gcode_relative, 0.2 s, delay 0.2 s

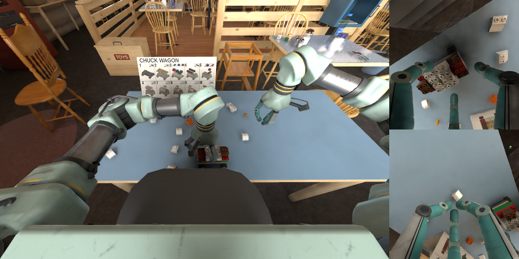R 479 -298 870, 0 0 -100, -43 90 0, 9, tips 0 -12 146, 11 6 147, -11 6 147. L 364 -41 822, 0 -4 -100, -3 100 -4, 87, tips 0 52 146, 45 -26 146, -45 -26 146. Base. Head 0 52. Camera 101 -2 1285, 62 0 -79, 0 -100 0

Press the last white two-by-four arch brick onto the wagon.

T1 G91 G1 X0.0 Y0.0 Z0.0 A0.0 B0.0 C0.0 S8.6
T2 G91 G1 X0.0 Y0.0 Z0.0 A0.0 B0.0 C0.0 S87.5
